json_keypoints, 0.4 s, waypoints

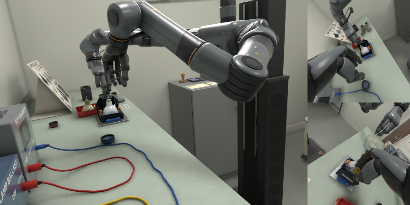R 575 -142 123, 1 -1 -100, -16 99 -1, 21, tips 17 28 124, 25 66 125, 6 65 124, -13 40 67. L 535 110 193, 0 0 -100, -31 95 0, 31, tips 16 -23 124, 26 -70 125, 6 -71 125, -13 -41 66. Base. Camera 637 890 322, -25 -93 -26, -95 28 -10
{"right": {"points": [574.5, -141.3, 242.6, 578.5, -162.5, 122.7, 571.9, -121.7, 122.4], "thumb": [16.6, 27.9, 123.7], "index": [25.2, 66.1, 124.8], "middle": [5.6, 65.4, 124.4], "ring": [-13.1, 40.2, 66.7]}, "left": {"points": [535.3, 109.9, 313.3, 527.4, 134.0, 193.3, 543.3, 86.0, 193.2], "thumb": [16.4, -23.5, 123.6], "index": [25.6, -70.2, 125.2], "middle": [5.6, -70.9, 124.6], "ring": [-13.1, -40.6, 66.2]}, "base": [0.0, 0.0, 0.000]}

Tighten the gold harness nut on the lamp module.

{"right": {"points": [575.6, -139.5, 241.9, 582.7, -149.0, 122.0, 568.2, -132.5, 121.9], "thumb": [18.4, 47.0, 117.3], "index": [24.2, 56.8, 121.4], "middle": [5.6, 58.0, 121.0], "ring": [-13.1, 40.3, 62.7]}, "left": {"points": [535.3, 111.1, 312.9, 527.5, 134.9, 192.9, 543.4, 87.0, 193.0], "thumb": [16.4, -23.6, 123.6], "index": [26.0, -70.2, 125.2], "middle": [5.6, -71.0, 124.4], "ring": [-13.3, -40.6, 66.3]}, "base": [-0.1, 0.0, 0.000]}
